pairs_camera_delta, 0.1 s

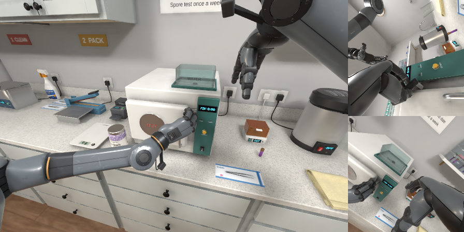R 176 -78 361, 0 87 50, 24 -49 84, 96, tips 17 -13 122, 29 106 124, 6 107 125, -18 107 121. L 50 8 535, 25 -49 83, -85 29 43, 11, tips 17 -34 123, 25 -62 124, 6 -60 124, -13 -57 121. Camera 1436, 0 -87 -50

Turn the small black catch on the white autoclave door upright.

R: position x=+1 y=+0 z=-1 rotation rx=+0.0 ry=+0.0 rz=+0.1 | L: position x=+7 y=+1 z=-3 rotation rx=+3.5 ry=-7.8 rz=+13.4 grip=-10 thumb thumb_x=+2 thumb_y=-18 thumb_z=-6 index index_x=-1 index_y=+12 index_z=-4 middle middle_x=+0 middle_y=+5 middle_z=-2 ring ring_x=+0 ring_y=+0 ring_z=+0
